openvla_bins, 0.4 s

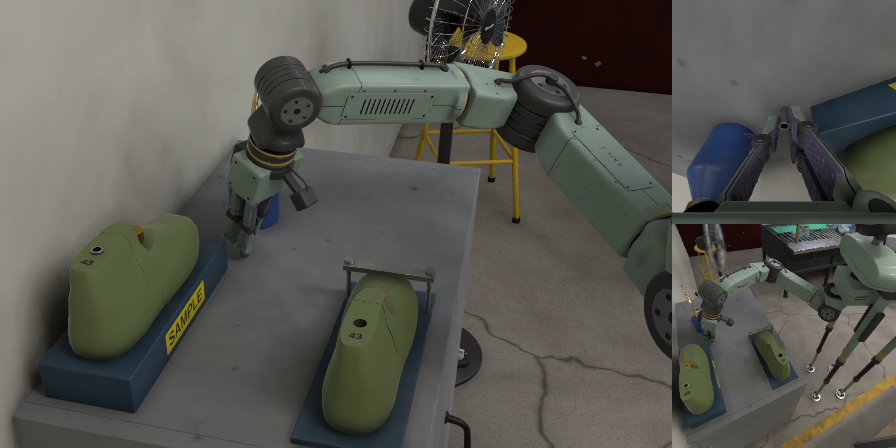R -128 13 1153, -28 70 66, -63 38 -68, 12. Base. Camera 1539, 2 -86 -51

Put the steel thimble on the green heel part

129 98 111 128 128 128 0 128 128 128
